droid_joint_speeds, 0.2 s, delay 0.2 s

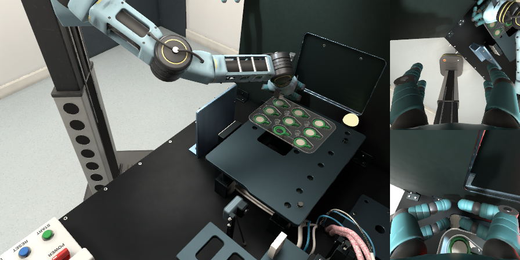R joints 52 26 -53 49 -95 55 -147, 651 -165 139, 33 53 -78, 85 -52 0, 9, tips 19 -13 108, 19 12 107, -19 14 108, -19 -16 108. L joints 102 0 -79 71 -82 104 -17, 453 -64 443, 0 0 -100, 0 -100 0, 112, tips 19 66 131, 19 -66 131, -19 -66 131, -19 66 131. Torso joints 835. Camera 329 -1003 786, 2 72 -70, 100 -3 -1

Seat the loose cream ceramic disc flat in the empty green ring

[0.05, 0.05, -0.01, 0.10, -0.02, 0.06, 0.10, 0.90, 0.000, 0.000, 0.000, 0.000, 0.000, 0.000, 0.000, 0.000, 0.000, 0.000, 0.000, 0.000, 0.00, 0.00, 0.00, 0.00, 0.00, 0.00, 0.00, 0.00, 0.000, 0.000, 0.000, 0.000, 0.000, 0.000, 0.000, 0.000, 0.000, 0.000, 0.000, 0.000, 0.000]
